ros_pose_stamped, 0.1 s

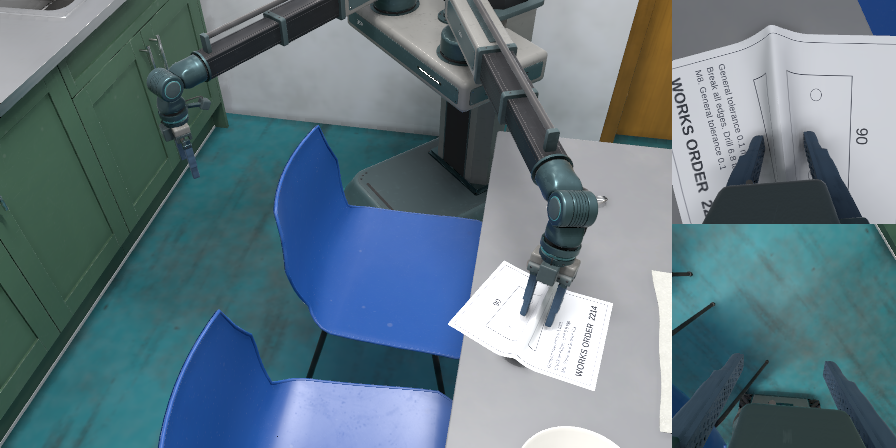R 814 32 741, 0 0 -100, 0 -100 0, 80. L 400 868 749, 24 12 -96, 44 -90 0, 39. Camera 1038 1354 1756, -30 -64 -71, -87 49 -7
right_pose: {position: {x: 0.8136, y: 0.0316, z: 0.7408}, orientation: {x: 1.000, y: 0.000, z: -0.001, w: 0.001}}
right_gripper: {position: 0.0800}
left_pose: {position: {x: 0.4000, y: 0.8681, z: 0.7486}, orientation: {x: -0.966, y: -0.224, z: -0.129, w: 0.031}}
left_gripper: {position: 0.0386}

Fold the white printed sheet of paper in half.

right_pose: {position: {x: 0.8136, y: 0.0317, z: 0.7410}, orientation: {x: 1.000, y: 0.000, z: -0.001, w: 0.000}}
left_pose: {position: {x: 0.3989, y: 0.8680, z: 0.7507}, orientation: {x: -0.963, y: -0.224, z: -0.144, w: 0.031}}
left_gripper: {position: 0.0356}
